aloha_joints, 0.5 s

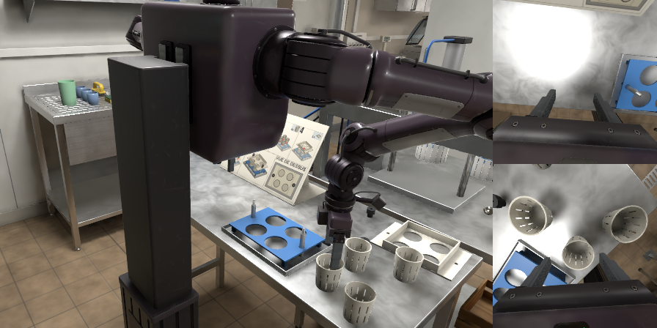R joints 83 52 -126 131 -59 -30 27, 256 -190 960, 0 0 -100, -71 -70 0, 89. L joints 95 79 -124 132 -67 -18 -40, 292 292 1011, 0 0 -100, 1 -100 0, 70. Torso joints 908. Base. Camera -417 -620 1501, 61 69 -39, 76 -65 4
[1.662, 1.373, -2.165, 2.303, -1.167, -0.319, -0.699, 0.63, 1.443, 0.904, -2.194, 2.285, -1.032, -0.519, 0.480, 0.81, 0.908, 0.000, 0.000, 0.000]

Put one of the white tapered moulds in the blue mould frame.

[1.662, 1.373, -2.165, 2.301, -1.166, -0.318, -0.699, 0.63, 1.321, 0.913, -2.176, 2.214, -0.963, -0.583, 0.381, 0.81, 0.908, 0.000, 0.000, 0.000]
